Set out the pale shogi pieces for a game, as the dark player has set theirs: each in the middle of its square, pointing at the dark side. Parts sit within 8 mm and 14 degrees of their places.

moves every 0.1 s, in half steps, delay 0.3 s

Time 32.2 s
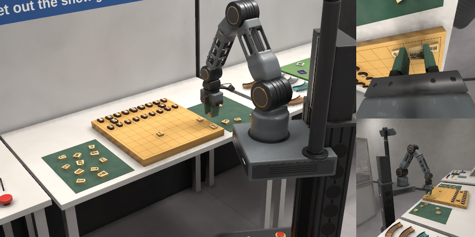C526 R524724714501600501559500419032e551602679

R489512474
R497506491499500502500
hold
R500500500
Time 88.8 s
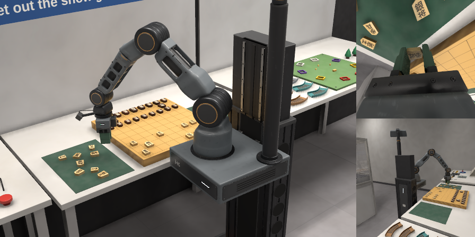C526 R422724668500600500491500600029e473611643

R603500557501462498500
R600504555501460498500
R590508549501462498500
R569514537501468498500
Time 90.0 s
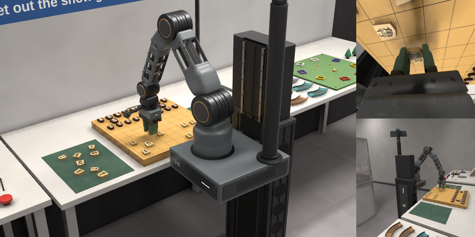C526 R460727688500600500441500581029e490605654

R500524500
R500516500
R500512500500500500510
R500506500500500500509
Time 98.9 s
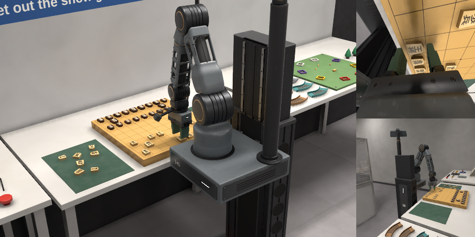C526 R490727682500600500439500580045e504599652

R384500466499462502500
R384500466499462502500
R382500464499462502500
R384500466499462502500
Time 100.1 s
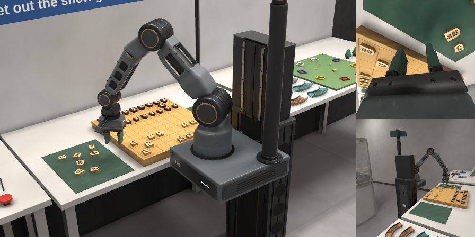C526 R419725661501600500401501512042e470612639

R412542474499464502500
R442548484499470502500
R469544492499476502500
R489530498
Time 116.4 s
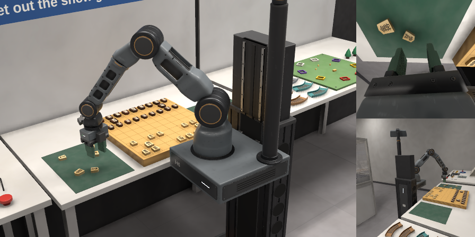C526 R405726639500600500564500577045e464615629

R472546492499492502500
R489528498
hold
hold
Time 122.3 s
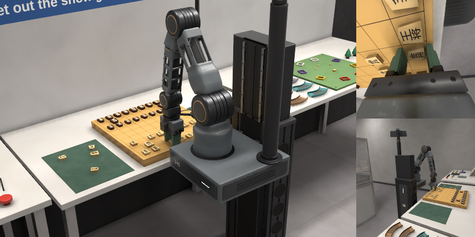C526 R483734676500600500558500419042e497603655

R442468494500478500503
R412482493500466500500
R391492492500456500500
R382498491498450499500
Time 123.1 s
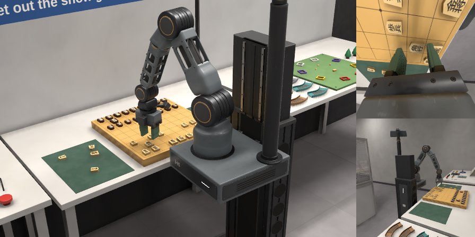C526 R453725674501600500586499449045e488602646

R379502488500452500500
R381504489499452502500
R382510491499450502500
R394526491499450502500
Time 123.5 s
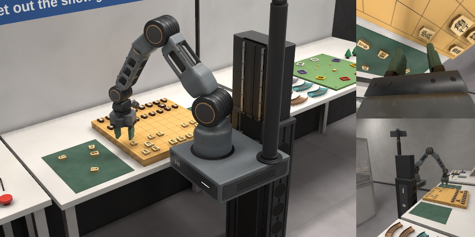C526 R429725671501600500598499482045e476609644

R410540492501452503500
R441548495501460503500
R468544498500470500500
R487530501500484500500
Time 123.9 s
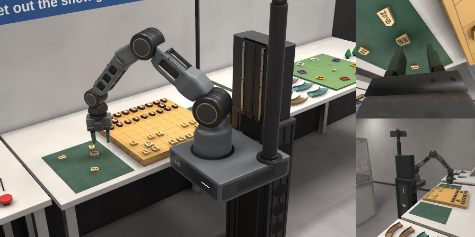C526 R409728670501600500599499513045e466618644

hold
hold
hold
hold
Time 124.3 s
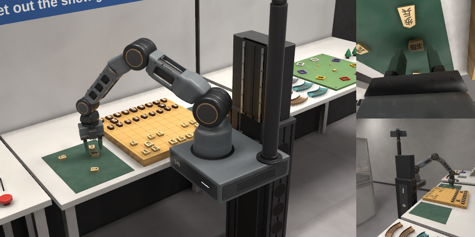C526 R402736669501600500595499531045e459627645

R500514500
R500526500500498500500
R500532500
R500526500500500500481
R500516500
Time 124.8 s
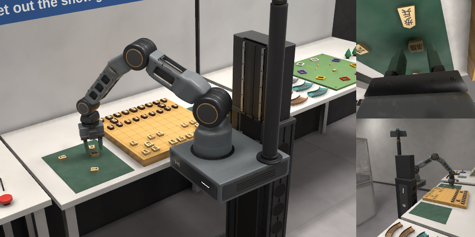C526 R402737669500600500595500531045e458629645

R500508500
hold
R500500500
hold
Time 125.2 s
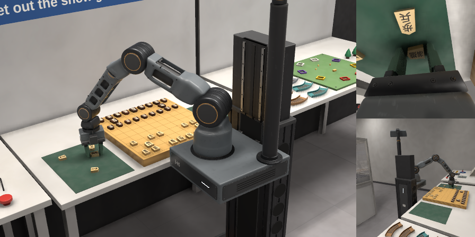C526 R402742669500600500595500531045e457631646

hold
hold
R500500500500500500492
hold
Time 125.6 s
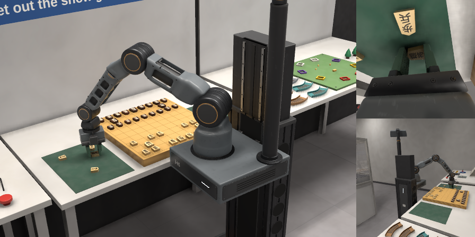C526 R402742669500600500595500531033e457631646

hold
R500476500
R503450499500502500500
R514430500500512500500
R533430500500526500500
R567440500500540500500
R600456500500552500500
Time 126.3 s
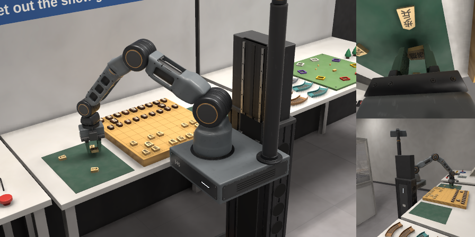C526 R403734669500600500596500528034e460625645

R620478502500556500500
R628494502498558499500
R626500500498558499500
R629502500498558499500
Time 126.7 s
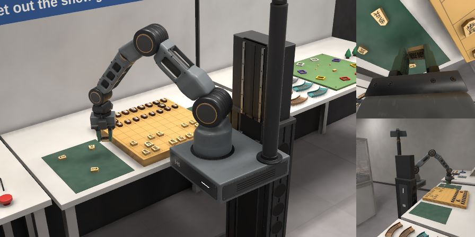C526 R418724669499600500600501499033e469614643

R630502501501558498500
R628502502501556498500
R619504501501556498500
R607508500498556499500
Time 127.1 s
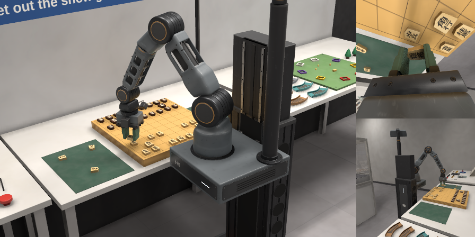C526 R448724670499600500589501454033e486602643

R585514500498548499500
R559516500501536498500
R529512500501520498500
R509506501
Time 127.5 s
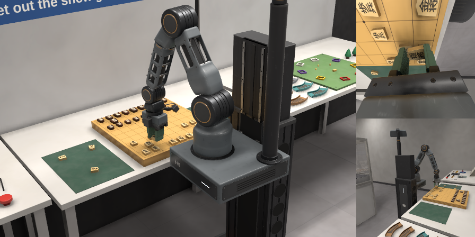C526 R469725670499600499568500426033e494599644

hold
R500500500
R500502500
R500514500
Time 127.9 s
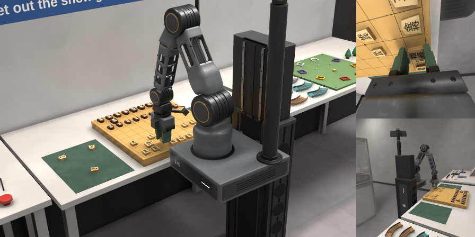C526 R474727670500600500558500419033e496598646

R500526500500498500500
R500528500
R500522500
R500516500
R500510500500500500510
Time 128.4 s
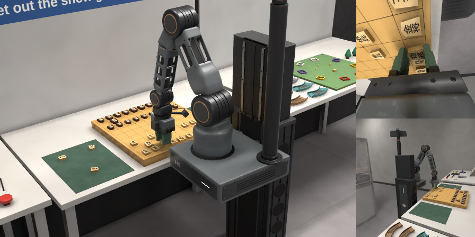C526 R474731670500600500559500419033e493601649

R500504500500500500509
hold
hold
hold
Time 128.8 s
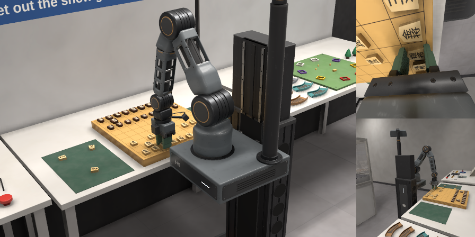C526 R474734670500600500559500419033e492603651

hold
hold
hold
R500480500
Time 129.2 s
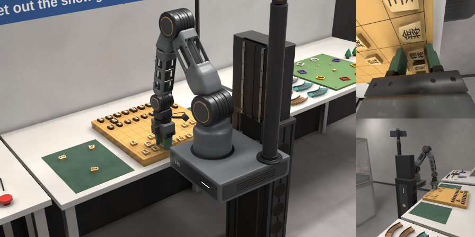C526 R474734670500600500559500419042e492603651

R495460497500498500500
R473458487500490500500
R445468474500478500500
R413480461500466500500
R394490450500456500500
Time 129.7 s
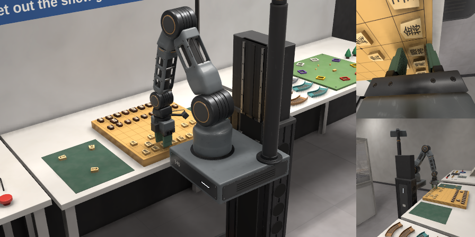C526 R473728669500600500560500420042e495599645

R385498445500452500500
R381500445500450500500
R381502445498450499500
R383502446497452501500
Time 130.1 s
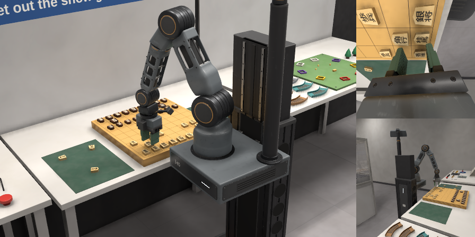C526 R458725662500600500576500434042e490599640

R383502446499452502500
R385506445499450502500
R392524449499450502500
R410540459499454502500
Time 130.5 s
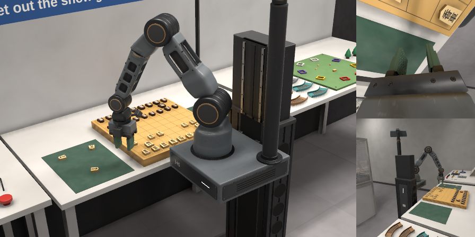C526 R434725651501600500594499465042e478604634

R439550473499460502500
R468546487500470500500
R489530495500484500500
R497512498499494502500
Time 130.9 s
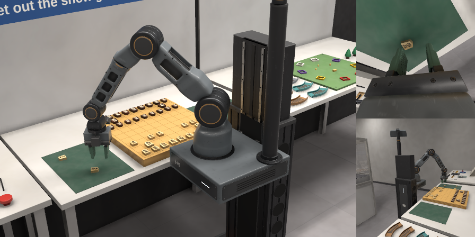C526 R412729640500600500600500499042e465614630

hold
hold
R499514502
R499528502
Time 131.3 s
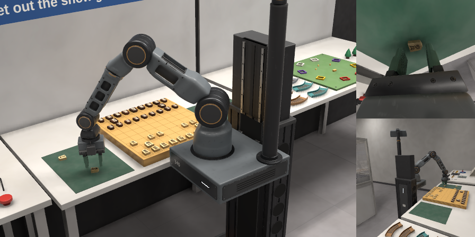C526 R408736638500600500599500513042e460619629

R499532502
R500524500500498500480
R500514500
R500508500
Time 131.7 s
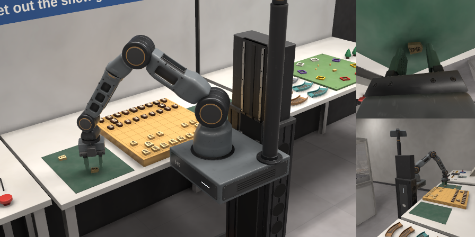C526 R408738638500600500599500513042e459621630

hold
hold
hold
hold
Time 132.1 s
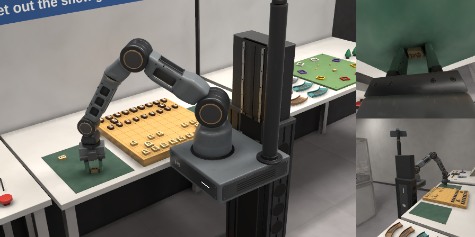C526 R407742639500600500599500514035e457623630

R500500500500500500493
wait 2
R502476501
R503450502500498500500
R511432509500486500500
R521432519500468500500
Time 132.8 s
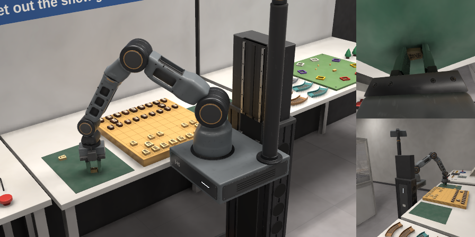C526 R408741639500600500599500514029e458622630

R547442542500450500500
R571458563501438498500
R586478577501432498500
R588492581501430498500
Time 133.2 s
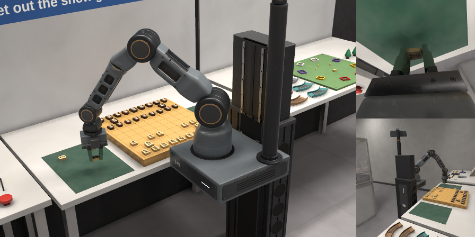C526 R412727643499600500594501534029e467612631

R590500582501430498500
R592502583501430498500
R593502584501428498500
R592500583500428500500
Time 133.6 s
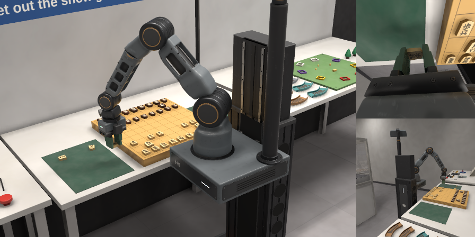C526 R430724659500600500566500575029e477606638

R592500583500430500500
R590500582501430498500
R591502580503430499500
R592502583503428499500
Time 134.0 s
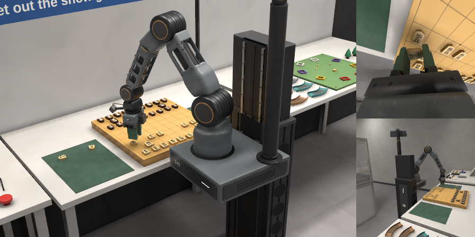C526 R450724677499600499520501598029e487603647

R585504579501430498500
R578508572501432498500
R561514556501442498500
R543518540501456498500
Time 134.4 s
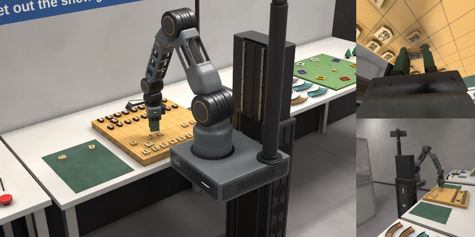C526 R468724693499600500470500595029e495603655

R520512520501476498500
R507506507
R500500500502498501500
R500500500
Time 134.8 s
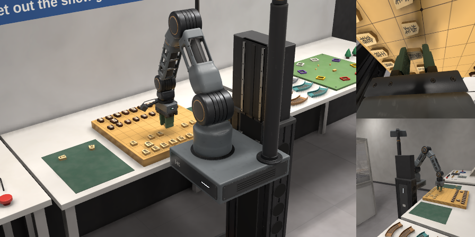C526 R478727702500600500442500581029e499605661

R500500500500500500500
R500502500
R500514500500502500500
R500526500500504500500
